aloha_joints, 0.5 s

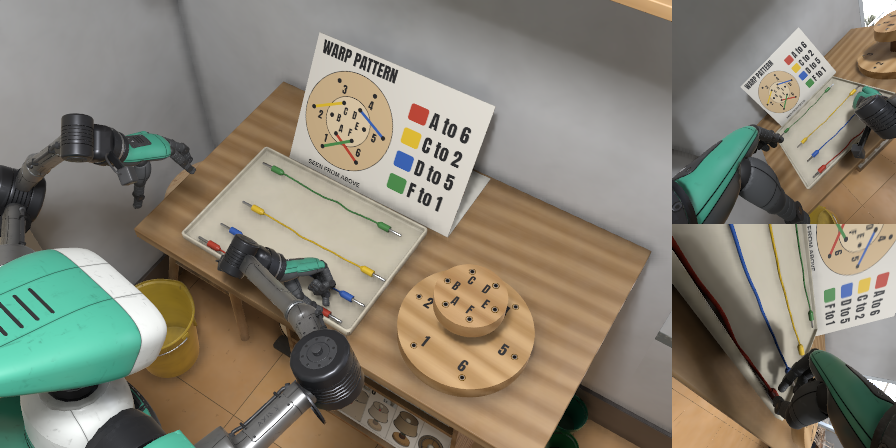R joints 111 8 -107 93 -123 99 -120, 535 -21 31, -1 -65 -76, 98 16 -14, 0, tips 15 36 123, 16 57 123, 6 43 72, -10 40 64, -21 39 58. L joints 80 63 -18 130 80 -115 49, 418 255 275, 0 0 -100, -100 0 0, 96, tips 15 12 123, 21 -106 124, 4 -106 125, -13 -107 122, -28 -104 102. Torso joints 157. Base. Camera 60 -647 1356, 38 45 -80, 72 -69 -5
[1.392, 1.102, -0.321, 2.276, 1.389, -2.002, 0.857, 1.00, 0.015, 0.012, 0.123, 0.021, -0.106, 0.124, 0.004, -0.106, 0.125, -0.013, -0.107, 0.122, -0.028, -0.104, 0.102, 1.932, 0.134, -1.863, 1.618, -2.152, 1.719, -2.087, 0.00, 0.015, 0.036, 0.123, 0.016, 0.057, 0.123, 0.006, 0.043, 0.072, -0.010, 0.040, 0.064, -0.021, 0.039, 0.058, 0.157, 0.000, 0.000, 0.000]

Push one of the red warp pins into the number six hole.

[1.394, 1.100, -0.323, 2.276, 1.388, -2.004, 0.858, 1.00, 0.015, 0.012, 0.123, 0.021, -0.106, 0.124, 0.004, -0.106, 0.125, -0.013, -0.107, 0.122, -0.028, -0.104, 0.102, 1.914, 0.118, -1.837, 1.531, -2.056, 1.721, -2.203, 0.00, 0.016, 0.039, 0.122, 0.016, 0.056, 0.123, 0.007, 0.044, 0.066, -0.010, 0.040, 0.059, -0.021, 0.040, 0.054, 0.157, 0.000, 0.000, 0.000]
